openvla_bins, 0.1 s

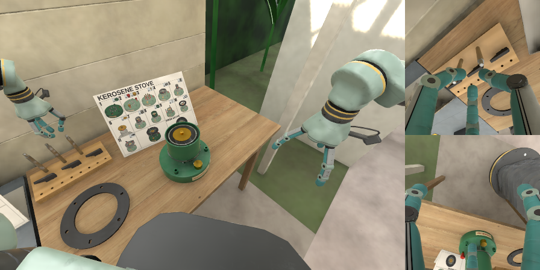R 296 60 469, 0 69 72, -84 39 -37, 142, tips 0 -82 147, 71 40 147, -71 40 147. L -586 -16 640, 0 69 72, 80 -43 42, 24, tips 0 20 146, 17 -10 147, -18 -10 147. Base. Camera 640, 0 -69 -72

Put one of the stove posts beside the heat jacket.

128 128 128 128 128 128 255 128 128 128 128 128 128 128 128 128 131 128 132 128 128 128 43 128 128 128 128 128 128 128 128 128 128 128 128
